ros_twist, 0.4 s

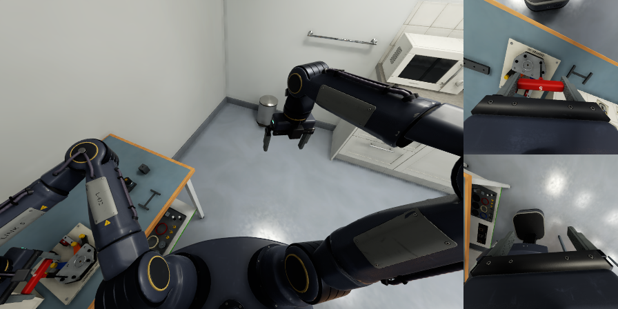R 394 -206 370, 0 0 -100, 0 -100 0, 110. L 114 557 170, 1 0 -100, -98 21 -1, 83. Base. Camera 48 -5 774, 62 -5 -78, -8 -100 0

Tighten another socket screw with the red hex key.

right_twist: {linear: {x: 0.000, y: 0.000, z: 0.000}, angular: {x: 0.00, y: 0.00, z: 0.00}}
right_gripper: {position: 0.110}
left_twist: {linear: {x: 0.002, y: -0.001, z: -0.040}, angular: {x: 0.00, y: 0.00, z: 0.00}}
left_gripper: {position: 0.073}
cmd_vel: {linear: {x: 0.000, y: 0.000}, angular: {z: 0.000}}
